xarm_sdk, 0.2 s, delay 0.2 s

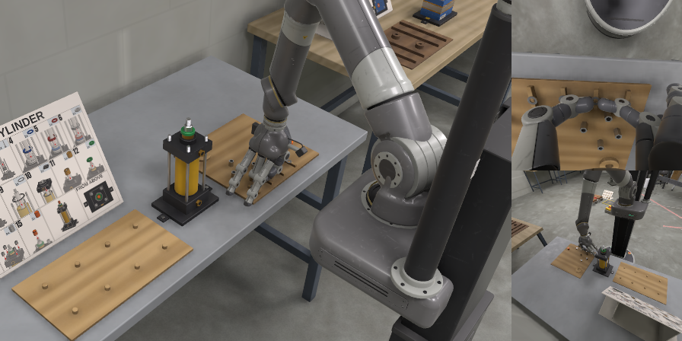R 489 -182 11, 0 1 -100, 0 100 1, 6, tips 0 -17 158, 30 119 162, 0 12 160, -30 119 161. Base. Camera -253 967 1101, 44 -65 -62, -78 -62 10
arm.set_servo_cartesian([489.3, -181.5, 10.5, 179.5, 0.0, -180.0])
arm.set_gripper_position(33)
arm.move_thumb(0.0, -17.1, 157.6)
arm.move_index(30.3, 118.9, 161.6)
arm.move_middle(0.0, 12.1, 159.6)
arm.move_ring(-30.3, 119.2, 161.4)
base.move(0.0, 0.0, 0.0)

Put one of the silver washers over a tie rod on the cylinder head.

arm.set_servo_cartesian([489.5, -181.6, 16.5, 179.5, 0.0, -180.0])
arm.set_gripper_position(0)
arm.move_thumb(0.0, -15.0, 156.3)
arm.move_index(30.3, 106.1, 170.1)
arm.move_middle(0.0, 7.2, 157.7)
arm.move_ring(-30.3, 106.4, 169.9)
